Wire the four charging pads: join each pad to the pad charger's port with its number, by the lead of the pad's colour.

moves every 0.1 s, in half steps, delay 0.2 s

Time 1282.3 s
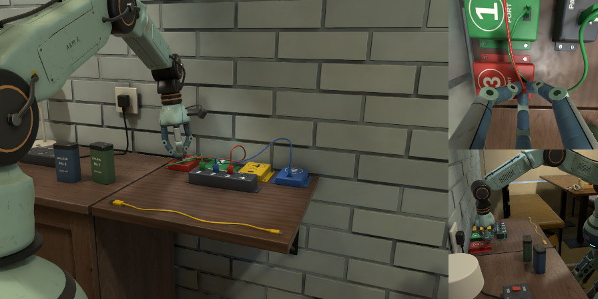C515 R468581524513599493425506434002t500491646i509507647m494503646e441486450

R500500497
hold
hold
hold
hold
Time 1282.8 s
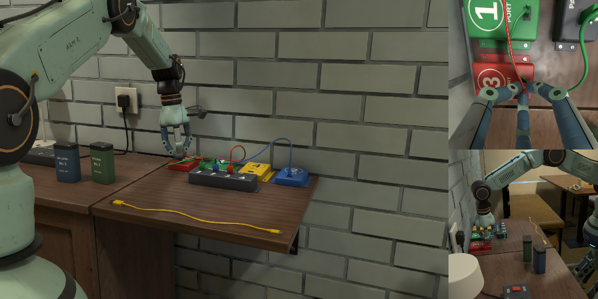C515 R468581523513599493425506434002t500491646i509507647m494503646e441485449

R500502500
hold
hold
hold
R500502500
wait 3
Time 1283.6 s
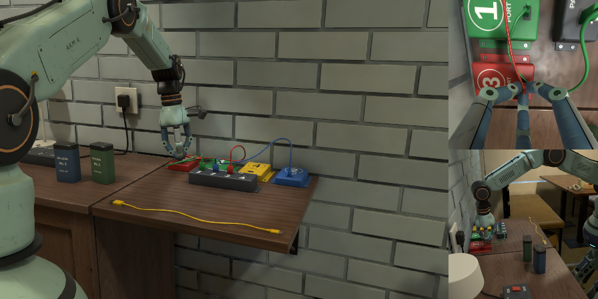C515 R468581523513599493425506434002t500491646i509507647m494503646e441485449

R500502500
R500504500
hold
hold
hold
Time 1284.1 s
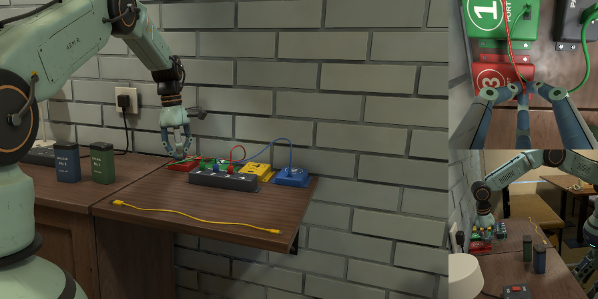C515 R468581523513599494425506434002t500491646i509507647m494503646e441486450

R500504500
hold
hold
R500502500
R500500500
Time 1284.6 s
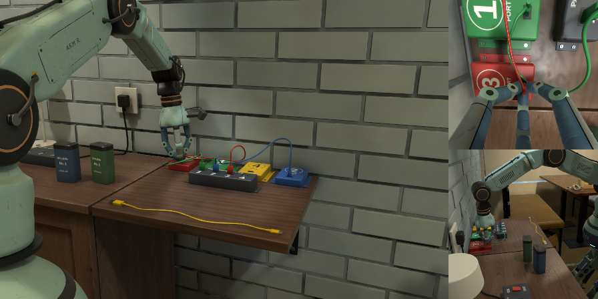C515 R468582523513599493425506434002t500492646i509507646m494503646e441486450

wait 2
Rt500503499i496497498m504498498
Rt500499500i499500500m501500500
Rt500498500i502501500m498501500
Rt500496500i503502500m497502500
hold
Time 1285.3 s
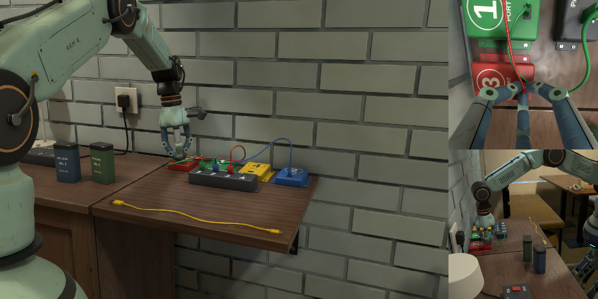C515 R468581523513599493425506434004t500490647i509508647m493504646e441486450

Ri502501500
Ri501499500m498501500
Rm498501501
Rt500499500m498501501
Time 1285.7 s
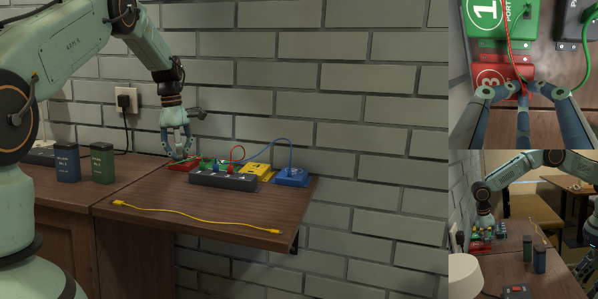C515 R468582523513599493425506434010t500487647i512509647m490505646e441486450

Ri500499500m498501501
Rm499501500
hold
hold
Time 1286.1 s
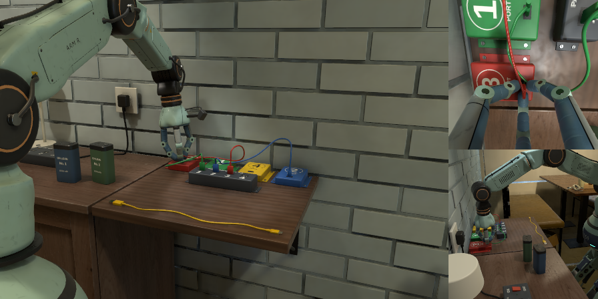C515 R468582523513599493425506434012t500486647i512507647m488506647e441486450

hold
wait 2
R501500498t500501500i499499500
R503500500500502503500
R503498500504502505500
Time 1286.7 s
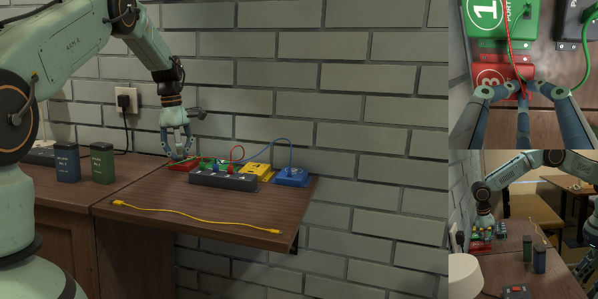C515 R468582523513599493425506434012t500486647i512507647m488507646e441486450

R503498500504502508500
R504498498504502508500
R504500498503502507500
R504500498503500507500
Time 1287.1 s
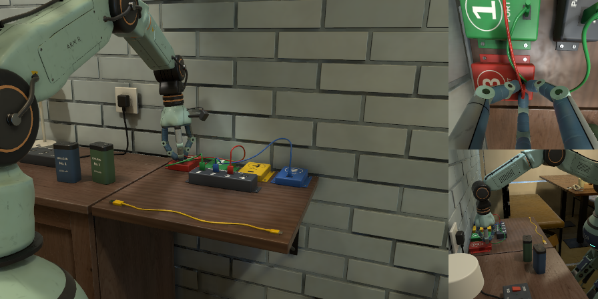C515 R469581523509600495424504436011t500487647i511506647m488507646e443485449

R503500500504500508500
R501498498504502508500
R501498498503502507500
R501498498502500504500
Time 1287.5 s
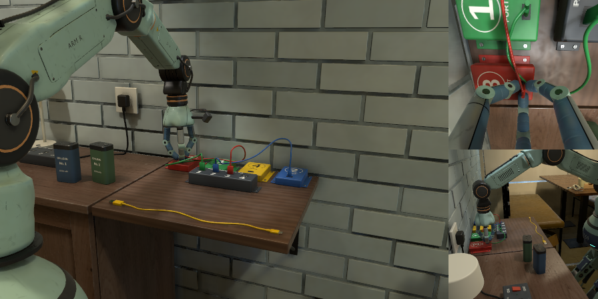C515 R469581523504600498423502436011t500487647i511506647m488507647e444484448

R501500498502500504500
hold
hold
hold
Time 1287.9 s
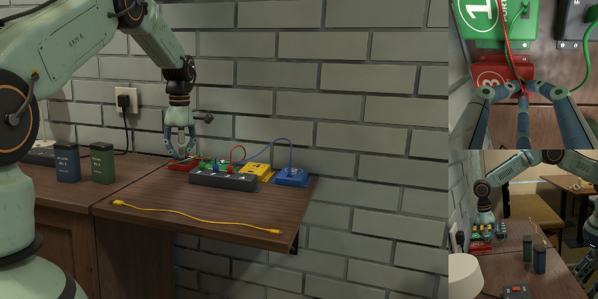C515 R469581523500600500423500437011t500487647i511506647m488507647e445483447

R502496501
R502492501
R500492500
R500494500
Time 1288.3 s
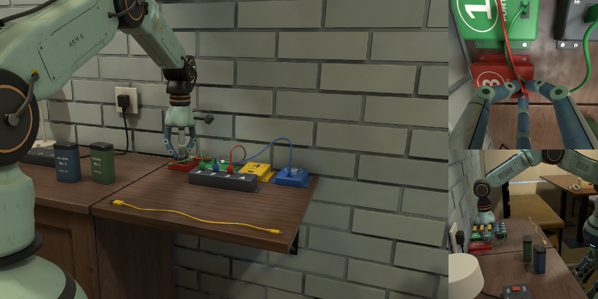C515 R469580523500600500423500437011t500487647i511506647m488507647e445483447

R500496500
R500494500
R500494500
R500494500
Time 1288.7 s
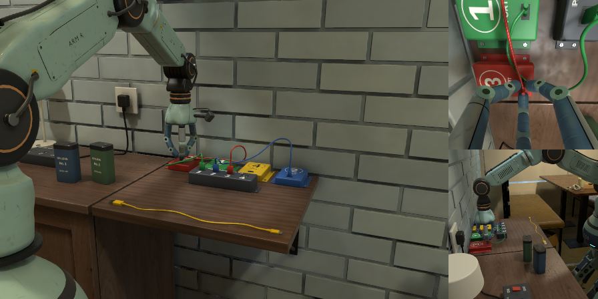C515 R469579523500600500423500437011t500487647i511506647m488507647e445482447

hold
hold
hold
Rt500502499i497498499m502499499
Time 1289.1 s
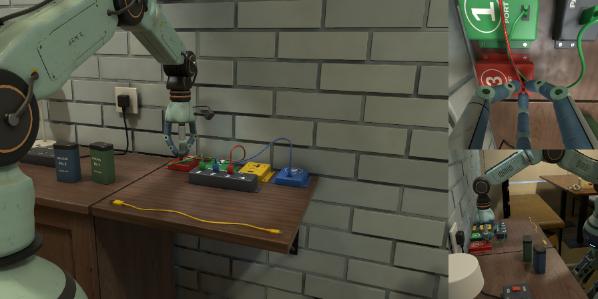C515 R469578523500600500423500437011t500487647i511506647m488507647e445482446

R498500499t500507496i491495495m508495495
Rt500503499i497498499m503498499
Rt500505498i494497497m506497497
Rt500502499i497498498m503499499
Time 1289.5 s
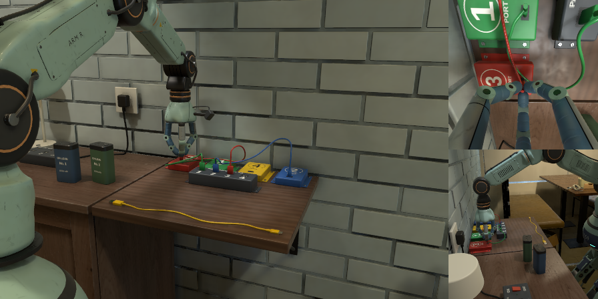C515 R469578523500600500423500437001t500491645i507504644m492504644e445482446

hold
Rt500502499i496498498m504498498
Rt500500502i504502502m499501502
R499502502t500501502m500500502
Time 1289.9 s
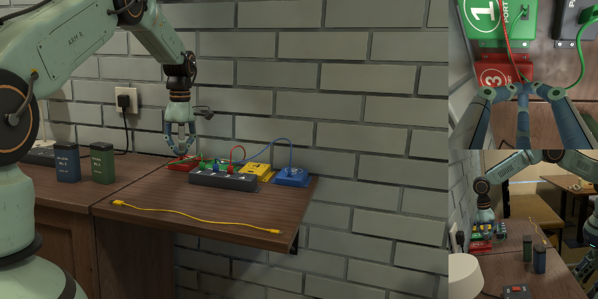C515 R469578523500600500423500437000t500491645i506503644m493504644e445482446

Rt500502502m501500502
R500504500t500504501m497501501
Rt500504500
R501506498t500505500
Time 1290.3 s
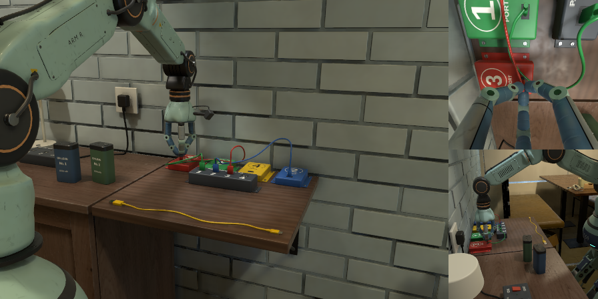C515 R469578523500600500423500437002t500494647i510505646m492506647e445482447

Rm500499500
Rt500504497i493495496m508494496
Rt500504497i492495496m509494496
hold
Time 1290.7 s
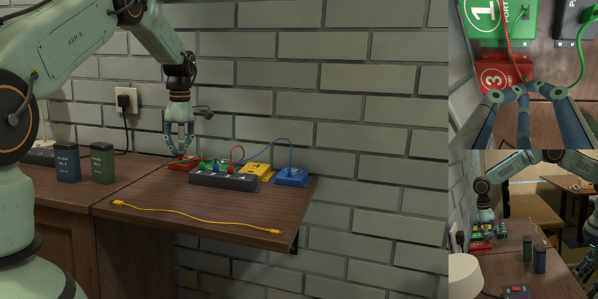C515 R469578523500600500423500437001t500498646i510506646m490507647e445482446

Ri493496497m508494496
Rt500505497i492495496m509494495
Rt500506496i491495495m510493494
R502506501t500507496i490494494m511493493
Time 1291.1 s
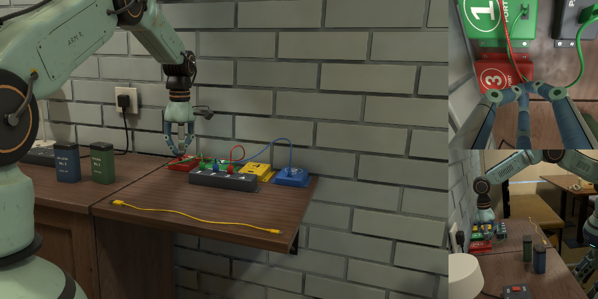C515 R469578523500600500423500437000t500498646i508505646m492506646e445482446

R504506501t500508496i489493494m512492493
R506506502t500509495i488493493m513492492
Ri487492492m514491491
R503506502t500510494m515491490
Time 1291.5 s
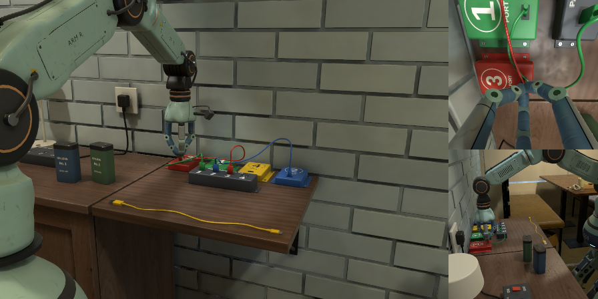C515 R469578523500600500423500437000t500498646i508505646m492505646e445482447

R505508504t500511494i486491491m516490490
R505506504t500512493i485491490m517490489
R506506502t500513492i484491489m518489488
Ri483490489m519489487
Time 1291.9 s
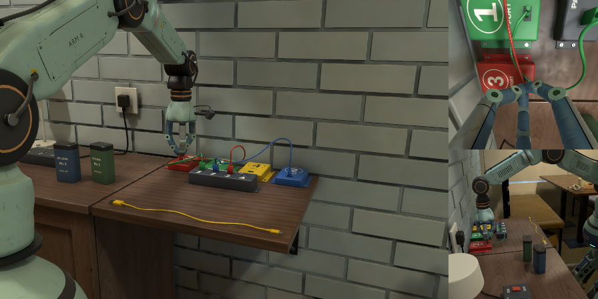C515 R470578524500600500423500437000t500498645i508504645m492505646e445483447

hold
hold
R501508498
R500508497
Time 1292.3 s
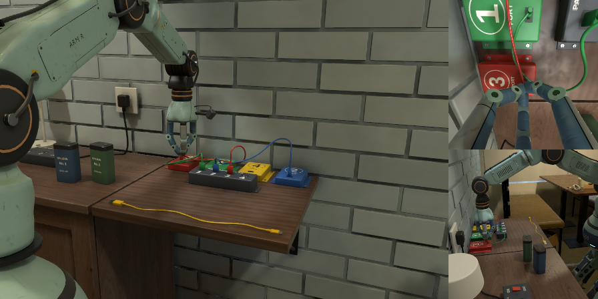C515 R470578524500600500423500437000t500498645i507504645m492505646e446483447

R498508496
hold
R501508496
hold
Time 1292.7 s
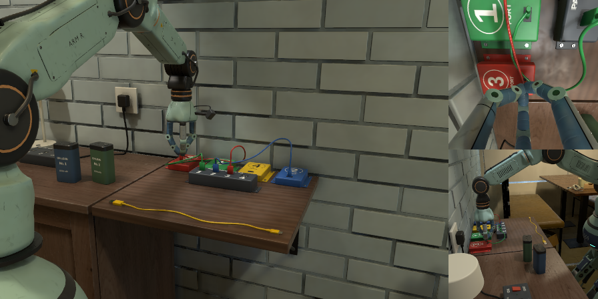C515 R470578523500600500423500437000t500498645i507504645m492505646e445482447

hold
Rt500497500i502501500m501500499
Rt500493501i505503501m497502501
Rt500493501
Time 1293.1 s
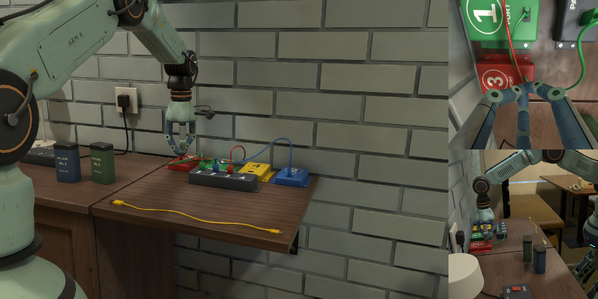C515 R470578523500600500423500437000t500497645i507504646m492505646e445482446

Rt500495501m495503501
R501506498m496503501
hold
Rm501501500
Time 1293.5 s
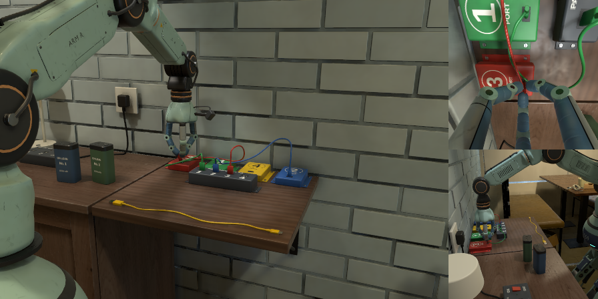C515 R470578523500600500423500437011t500490646i512507646m486508647e445482447

Rm505498499
Rm507498499
Rm506497499
Rm506497498
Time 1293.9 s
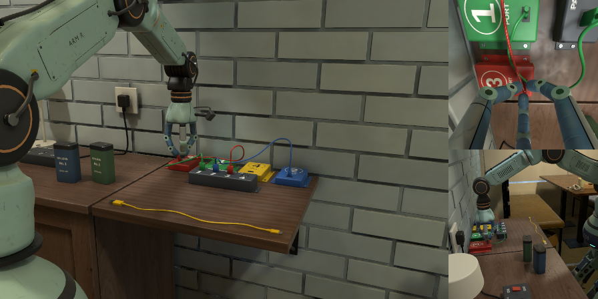C515 R470578523500600500423500437011t500490647i512507647m486508647e445482447

Rm507496497
Rm507496497
Rm507497497
Rm504498499
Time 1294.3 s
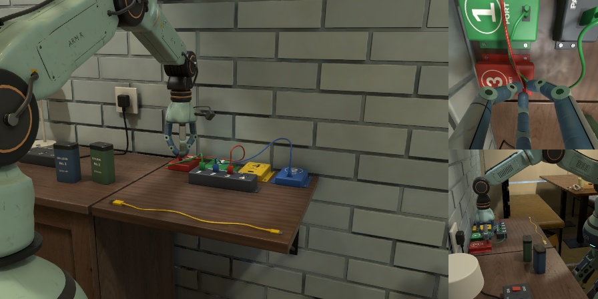C515 R470578523500600500423500437008t500490647i512507647m490506646e445482447

hold
hold
hold
hold
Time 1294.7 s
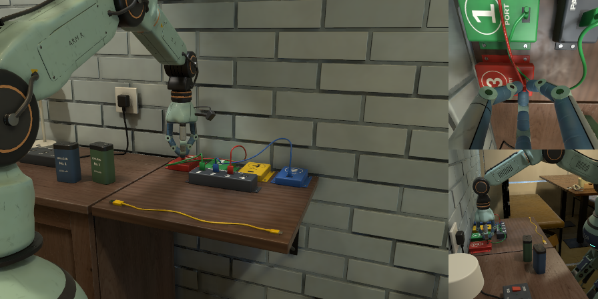C515 R470578523500600500423500437005t500490647i512507647m494503644e446482447

hold
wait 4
R499504502
hold
R499506502
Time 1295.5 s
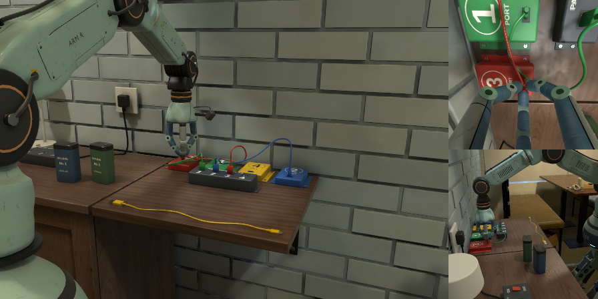C515 R470578523500600500423500437005t500490647i512507647m494503644e445482447

R499506502
Rm499501501
hold
R500504500
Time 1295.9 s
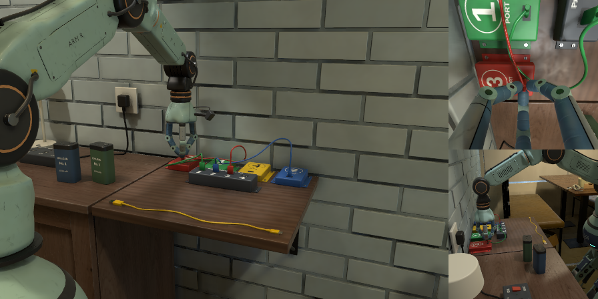C515 R470578523500600500423500437005t500490647i512507647m495503644e445483447

hold
hold
hold
hold
